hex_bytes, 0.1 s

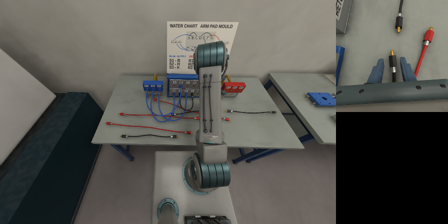R 368 692 528, 57 82 7, 13 0 -99, 33. Base. Head 0 55. Camera 1538, 0 82 57, 100 0 0

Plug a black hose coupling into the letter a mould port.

7D87FF84F800800800B22800800800800800
